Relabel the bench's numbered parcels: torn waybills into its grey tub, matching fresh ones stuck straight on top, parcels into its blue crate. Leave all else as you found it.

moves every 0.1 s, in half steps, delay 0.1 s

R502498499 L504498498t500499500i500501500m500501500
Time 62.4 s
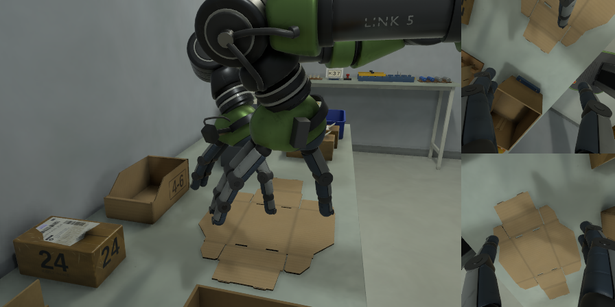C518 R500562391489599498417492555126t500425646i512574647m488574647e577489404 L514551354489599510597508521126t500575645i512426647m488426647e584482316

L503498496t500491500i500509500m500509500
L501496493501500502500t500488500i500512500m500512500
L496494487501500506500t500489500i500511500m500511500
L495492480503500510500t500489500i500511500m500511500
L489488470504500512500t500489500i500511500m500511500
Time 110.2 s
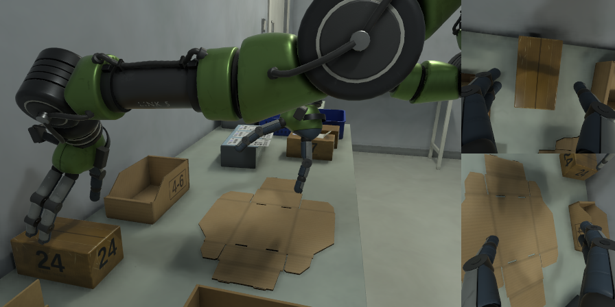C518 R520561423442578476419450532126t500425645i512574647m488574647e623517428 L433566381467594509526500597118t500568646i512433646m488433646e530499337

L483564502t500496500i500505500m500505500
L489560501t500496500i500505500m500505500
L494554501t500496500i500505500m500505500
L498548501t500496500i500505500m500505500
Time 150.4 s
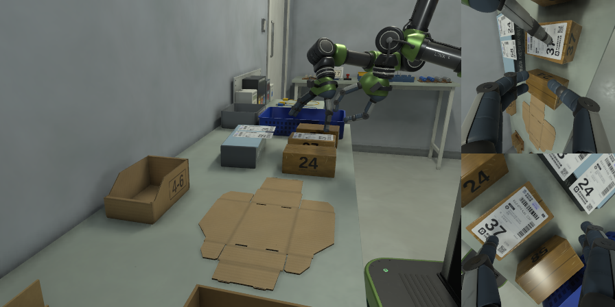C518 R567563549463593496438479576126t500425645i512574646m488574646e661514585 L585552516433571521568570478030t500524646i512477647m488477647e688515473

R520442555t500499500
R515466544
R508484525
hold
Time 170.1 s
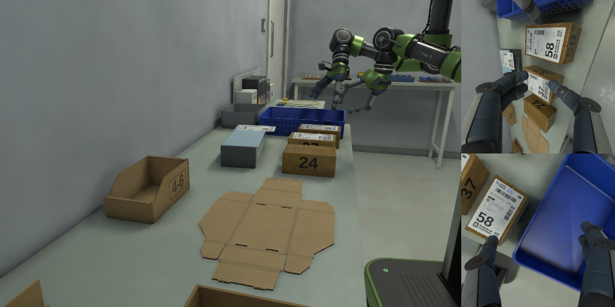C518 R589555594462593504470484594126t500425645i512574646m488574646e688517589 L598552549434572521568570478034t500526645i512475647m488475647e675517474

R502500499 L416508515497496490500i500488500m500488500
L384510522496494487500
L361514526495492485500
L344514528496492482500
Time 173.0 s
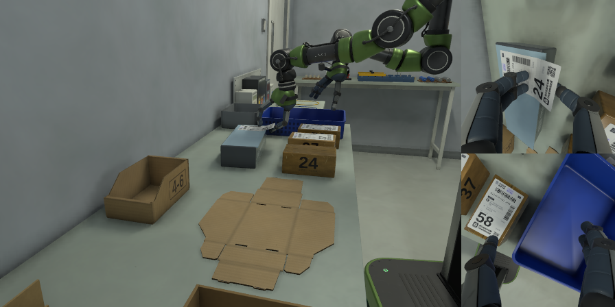C518 R589555594462593504470484594126t500425645i512574646m488574646e688517589 L531571561451586510585550483027t500522645i512478647m488478647e615492514

L502482499t500495500i500505500m500505500
L502486499t500495500i500505500m500505500
L502488499t500495500i500505500m500505500
Lt500495500i500505500m500505500
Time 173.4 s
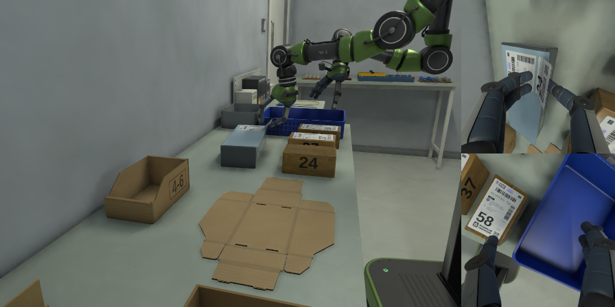C518 R589555594462593504470484594126t500425645i512574646m488574646e688517589 L531568561451586510585550483016t500516645i512484647m488484647e616493514

Lt500495500i500505500m500506500
L504496498t500495500i500505500m500506500
L501490497t500495500i500505500m500506500
L499482498t500495500i500505500m500506500
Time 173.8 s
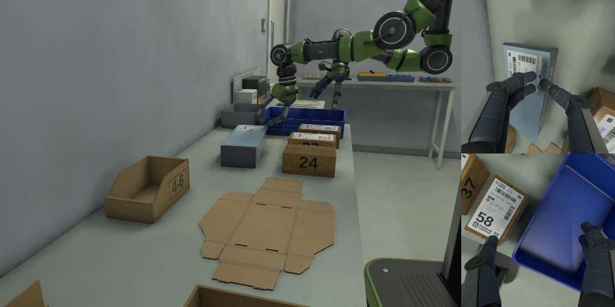C518 R589555594462593504470484594126t500425645i512574646m488574646e688517589 L532568561451586510585550483004t500510645i512489647m488490647e616493514

L497472499t500498500i500503500m500502500
L496460500499500503500t500490495i500508496m500508496
L491442500503500516500t500480488i500515492m500516491
L487426502506500530500t500474482i500520488m500522487
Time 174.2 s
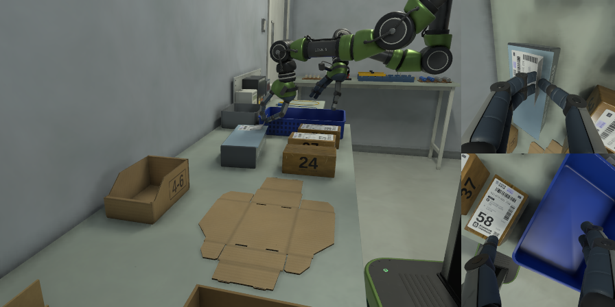C518 R589555594462593504470484594126t500425645i512574646m488574646e688517589 L531564561450586510584551483000t500508646i512493647m488493647e617494514

L486414503508500543500t500475484i500520489m500521488
L486410503510498547500t500477486i500520489m500521489
L489418501510498548500
L493434499510500547500
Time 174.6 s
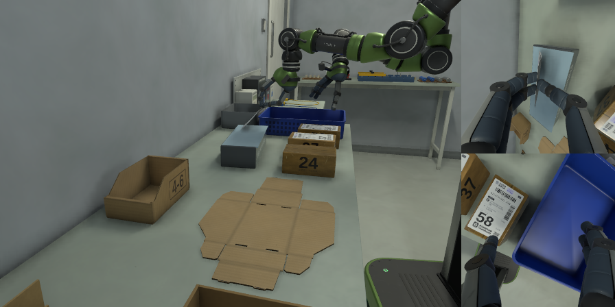C518 R589555594462593504470484594126t500425645i512574646m488574646e688517589 L528551562434574513573567485000t500505644i512494646m488494646e625500510

L499458498506500535500
hold
hold
hold
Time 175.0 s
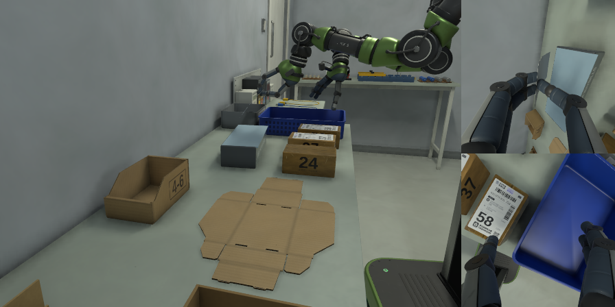C518 R589555594462593504470484594126t500425645i512574646m488574646e688517589 L527542562420558516557582488000t500505644i512494646m488494646e632505507

hold
R494500487500498500500 L508500485
R485500474502496499500 L516500470501502502500
R467500452502490499500 L529502441
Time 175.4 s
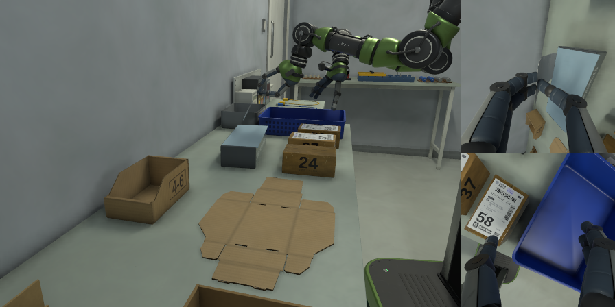C518 R589555594462593504470484594126t500425645i512574646m488574646e688517589 L527542562420557516556582488000t500505644i512494646m488494646e633506506

R450502431503488501500 L542502417501504502500
R432504407503482501500 L558504387
R420504388503480501500 L569506364500504500500
R412504376503476501500 L576506351501504502500
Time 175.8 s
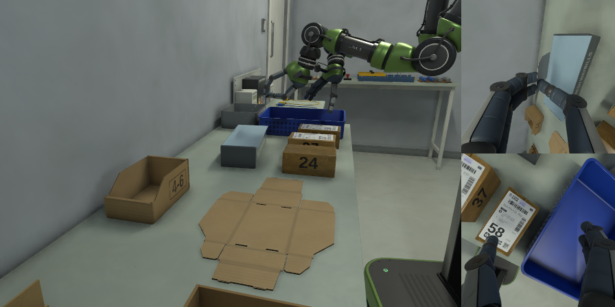C518 R581556584462593503464483592126t500425645i512574646m488574646e681517591 L533542550419557517555582488000t500505644i512494646m488494646e641511498

R408504372503476501500 L580506345501506502500
R406506372503476501500 L580506345
R406506372503476501500 L578506350501504502500
R409506373503474501500 L570506365501504502500
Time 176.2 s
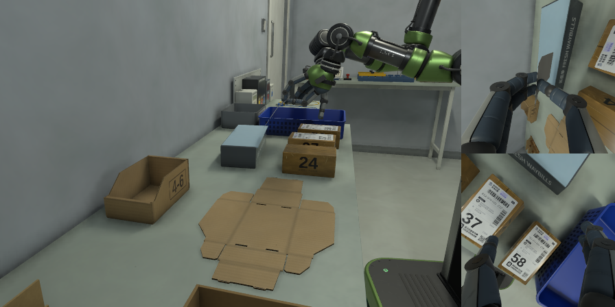C518 R566557562462593500452481585126t500425645i512574646m488574646e663515588 L545543524420556520555583486000t500505644i512494646m488494646e659517485

R410504377503476501500 L560504386
R419504390502478499500 L545502415498502501500t500478487i500521489m500521488
R433502408502482499500 L533502441
R451502433500486500500 L520500468
